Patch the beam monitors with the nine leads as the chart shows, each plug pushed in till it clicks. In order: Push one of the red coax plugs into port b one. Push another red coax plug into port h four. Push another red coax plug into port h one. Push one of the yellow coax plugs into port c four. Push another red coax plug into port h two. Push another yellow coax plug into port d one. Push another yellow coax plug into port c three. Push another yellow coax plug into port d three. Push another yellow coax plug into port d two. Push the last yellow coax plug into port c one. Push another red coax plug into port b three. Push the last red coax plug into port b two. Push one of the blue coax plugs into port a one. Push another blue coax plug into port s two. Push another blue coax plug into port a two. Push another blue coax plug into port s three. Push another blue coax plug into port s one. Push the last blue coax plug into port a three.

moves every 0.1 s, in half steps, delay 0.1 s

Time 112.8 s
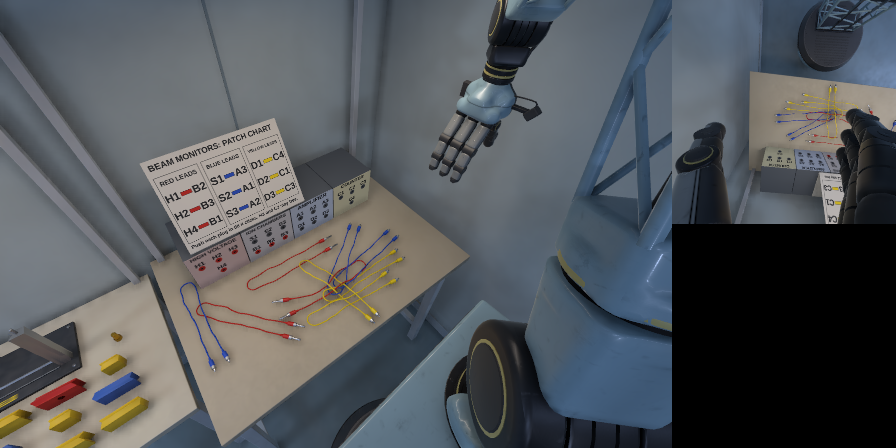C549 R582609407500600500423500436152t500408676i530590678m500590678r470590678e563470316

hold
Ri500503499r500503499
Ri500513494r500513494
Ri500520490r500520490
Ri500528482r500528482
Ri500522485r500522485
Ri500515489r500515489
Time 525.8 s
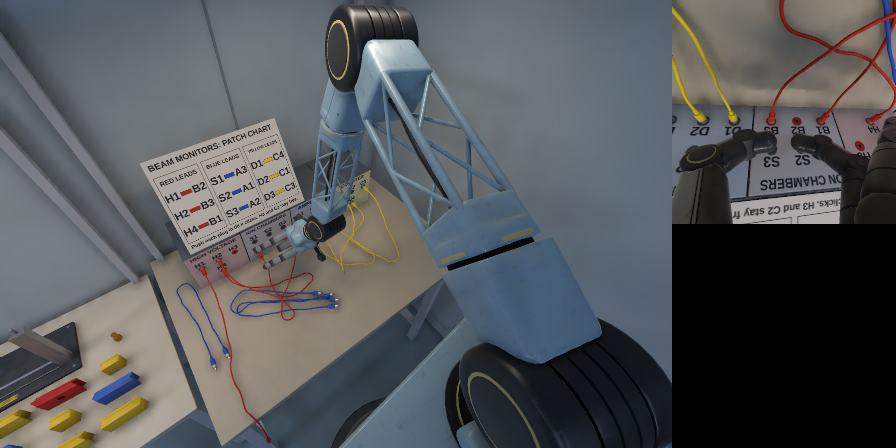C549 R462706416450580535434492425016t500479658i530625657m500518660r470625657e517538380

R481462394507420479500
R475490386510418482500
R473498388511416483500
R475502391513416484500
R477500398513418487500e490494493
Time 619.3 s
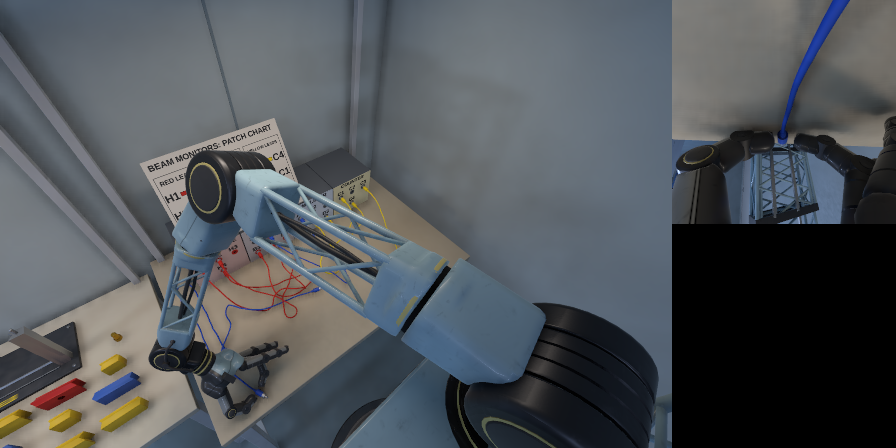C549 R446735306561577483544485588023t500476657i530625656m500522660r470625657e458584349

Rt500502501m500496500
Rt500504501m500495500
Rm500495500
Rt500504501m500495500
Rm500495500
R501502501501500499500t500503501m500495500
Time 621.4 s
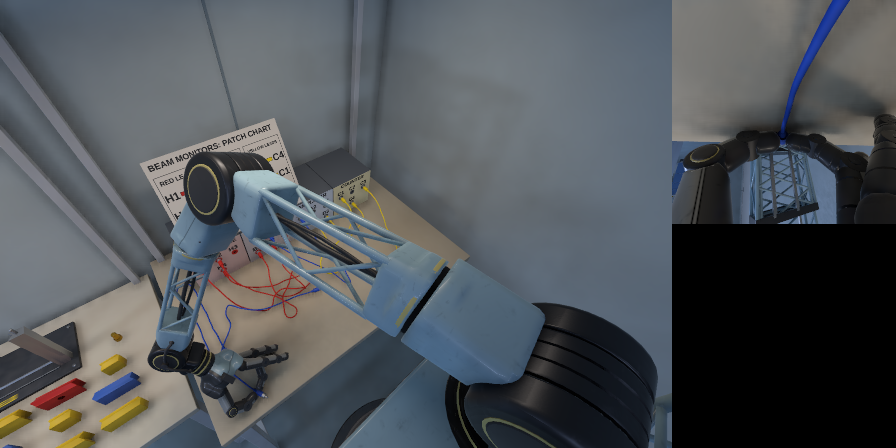C549 R446735306562577483544484588006t500483658i530624658m500512661r470611668e458584348

Ri500504496r500506496
Ri500501499
Ri500498502r500505496
hold
hold
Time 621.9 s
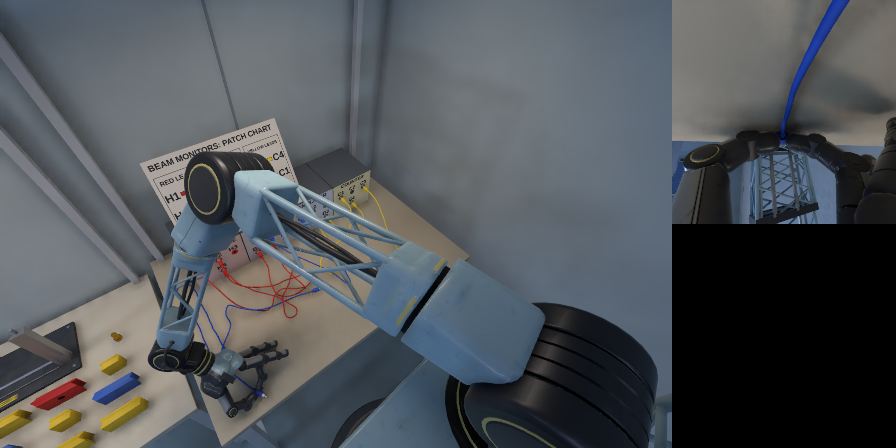C549 R446735306562577483544484588006t500483658i530625656m500512661r470618663e458584349

hold
R501476499
R501444499500498500500
R494402500497490497500e504424499
R489376500493478493500e501416490
R480358497490466487500e496410476
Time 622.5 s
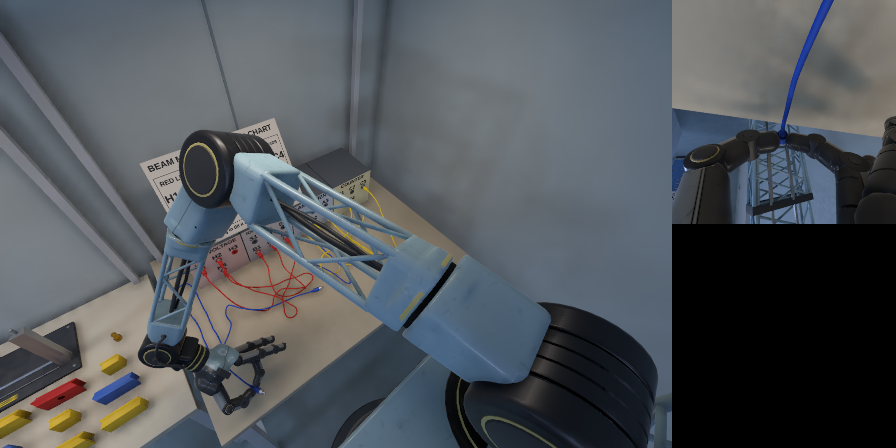C549 R445715306565575487535485593006t500483658i530625656m500512661r470618663e459571349

R480352494489458483500e488418463
R477352492487450479500
R477354492490444476500
R476354496493440473500
R477350500494438472500
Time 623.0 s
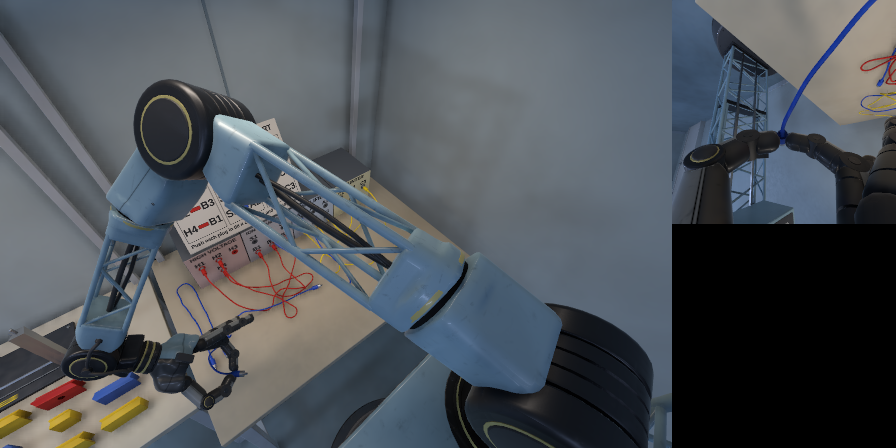C549 R440681305576564511493491599006t500483658i530625656m500512661r470618663e456551338

R477348506497436472500e485426429
R480350514500434475500e493418431
R487354521503434477500
R495356531506436480500
R503362540506440486500
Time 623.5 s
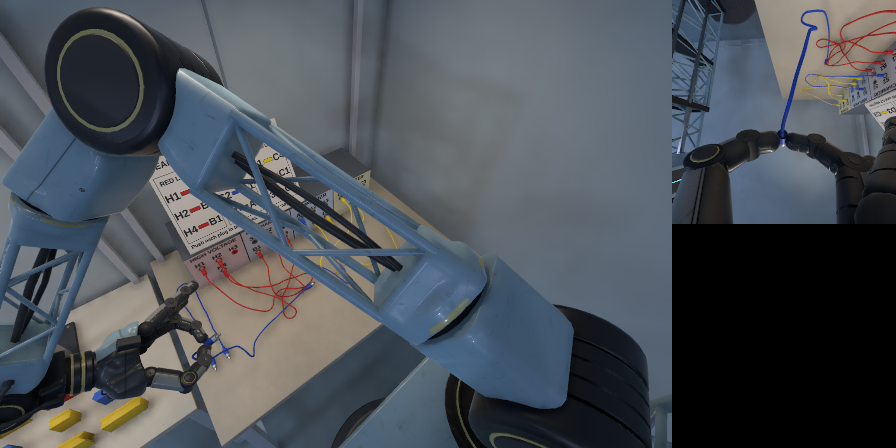C549 R436644310569550552441497581006t500483658i530625656m500512661r470618663e457529324

R509368542504444493500
R514376545504450496500
R517382545503458497500
R519384547501466499500
R517382545501474499500
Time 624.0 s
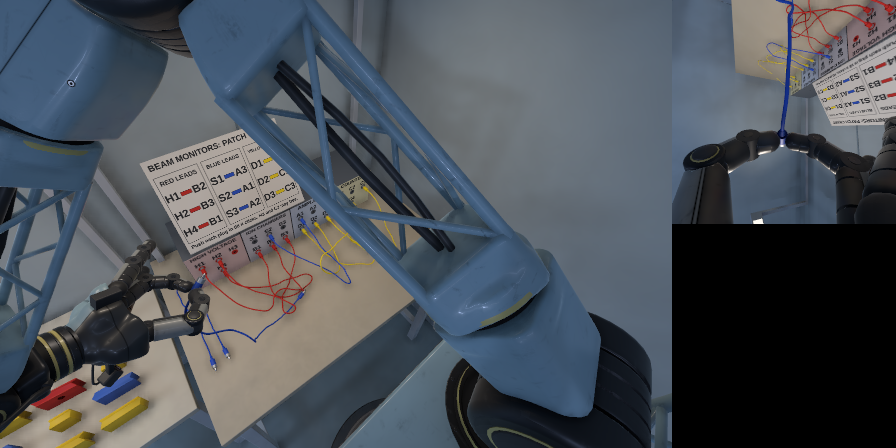C549 R439610323542548578412498548006t500483658i530625656m500512661r470618663e477501320

R520376542501480499500
R519372538
R516370535
R507374530
R502380521
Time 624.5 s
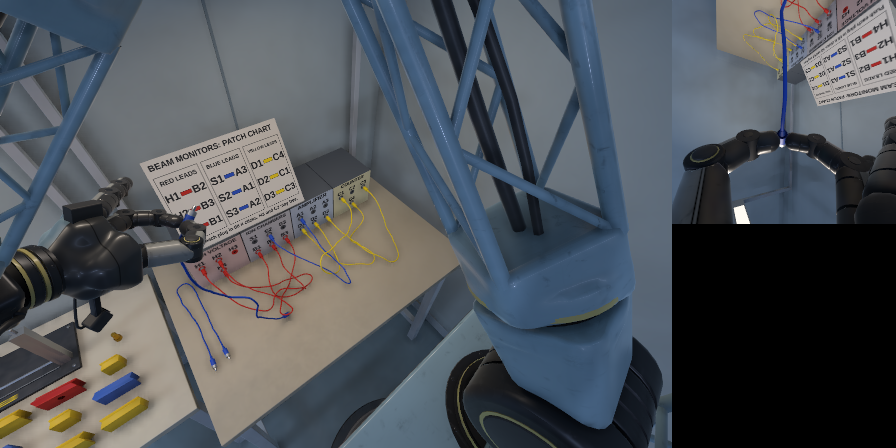C549 R443581332536548580409499542006t500483658i530625656m500512661r470618663e504480312

R501390516
R503400511e556468469
R504414507
R503426503
R501436501
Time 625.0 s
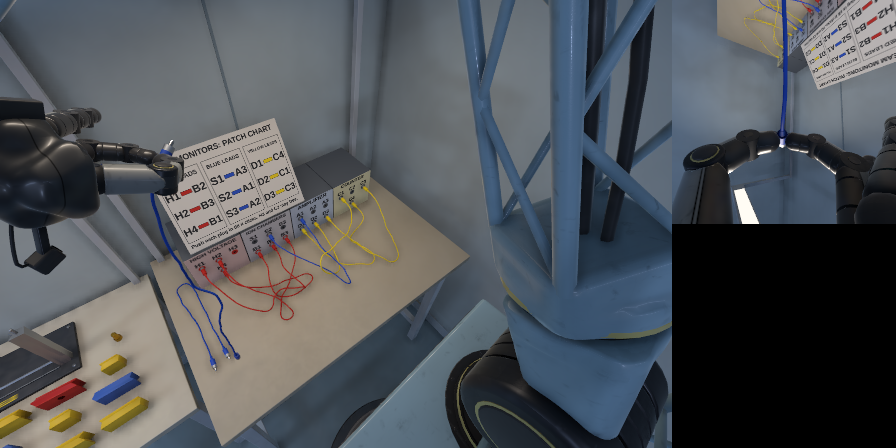C549 R443555334537547580409499542006t500483658i530625656m500512661r470618663e518471304

R500446500
R501458501
R501470501
hold
hold
